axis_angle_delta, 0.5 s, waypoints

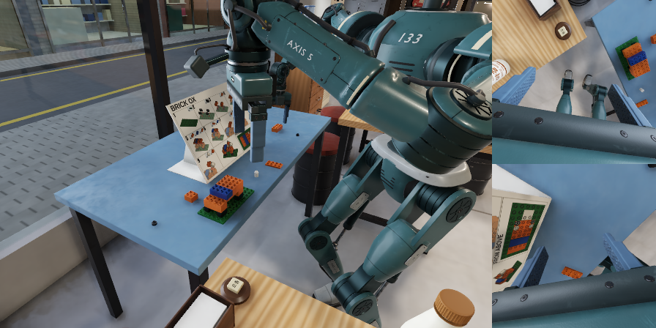R 213 -479 119, 8 8 -99, -100 3 -8, 84. L 512 169 359, 0 0 -100, 0 -100 0, 110. Base. Camera 633 614 575, -22 -84 -50, -97 26 0

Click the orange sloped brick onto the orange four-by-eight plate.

right position: -5.1 -7.5 -0.4; rotation: 0.17 0.02 -0.99 20.9; gripper: 8.7
left position: 0.0 -0.1 0.0
